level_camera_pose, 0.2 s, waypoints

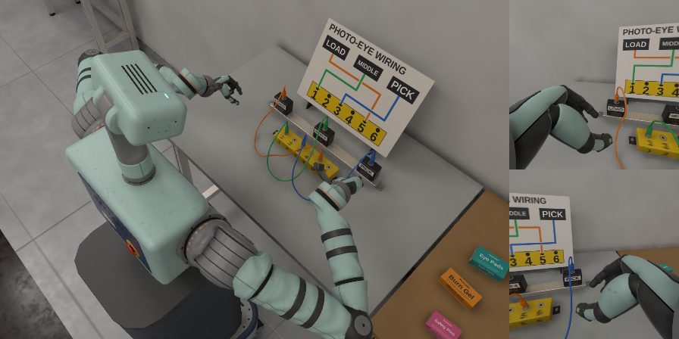R 250 999 642, -10 76 64, 99 0 16, 18, tips 13 18 104, 13 61 105, 5 36 62. L -52 1000 963, 63 76 -13, -22 1 -98, 18, tips 13 -18 104, 13 -61 105, 5 -36 62. Base. Camera 1212, 0 83 56, 100 0 0
R563750411490576564599500516018t500500500i500500500m500500500 L487750491563576487478501402018t500500500i500500500m500500500 B500500500

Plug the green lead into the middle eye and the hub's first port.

R563750410490576564599500516018 L487750491563576486478501402018
